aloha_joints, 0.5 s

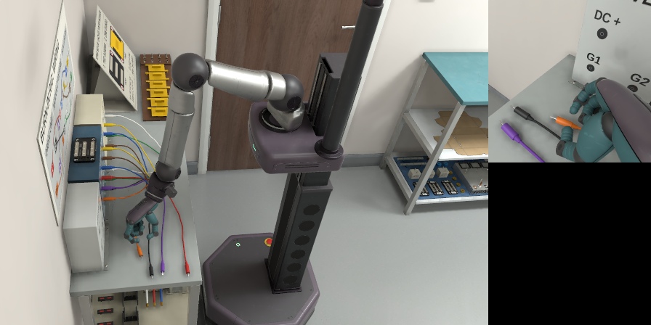R joints -17 67 0 104 -37 -39 49, 508 248 43, -11 46 -88, 96 27 2, 10, tips 18 29 106, 17 65 108, 7 43 74, -10 40 66, -21 40 59. Torso joints 857. Base. Camera 494 1208 1295, -20 -70 -68, -98 17 11
[-0.295, 1.162, -0.008, 1.812, -0.643, -0.676, 0.858, 0.11, 0.018, 0.029, 0.106, 0.017, 0.065, 0.108, 0.007, 0.043, 0.074, -0.010, 0.040, 0.066, -0.021, 0.040, 0.059, 0.857, 0.000, 0.000, 0.000]

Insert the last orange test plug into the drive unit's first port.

[-0.294, 1.226, 0.009, 1.770, -0.603, -0.683, 0.868, 0.11, 0.018, 0.029, 0.106, 0.018, 0.065, 0.108, 0.007, 0.043, 0.074, -0.010, 0.040, 0.065, -0.022, 0.040, 0.059, 0.857, 0.000, 0.000, 0.000]
